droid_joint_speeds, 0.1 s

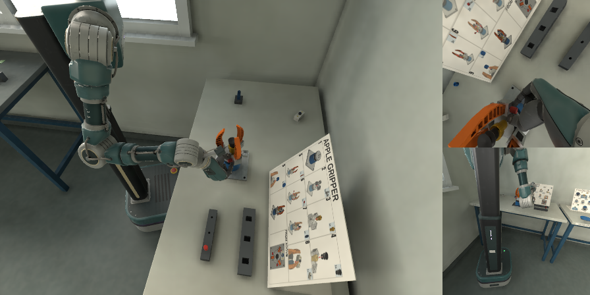R joints -20 14 31 116 39 -73 89, 401 -336 903, 63 62 -47, 14 -69 -71, 11, tips 15 25 125, 16 56 124, 6 45 65, -10 42 58, -22 41 53. Torso joints 815. Base. Camera 269 -827 1653, 12 60 -79, 98 -21 -1

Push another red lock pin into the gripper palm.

[-0.31, 0.08, 0.28, 0.18, 0.29, -0.04, -0.16, 0.71, 0.002, 0.012, 0.004, 0.004, 0.045, 0.000, 0.000, -0.003, 0.013, 0.000, 0.000, 0.000, 0.000, -0.007, 0.012, 0.000, 0.004, 0.001, 0.02]
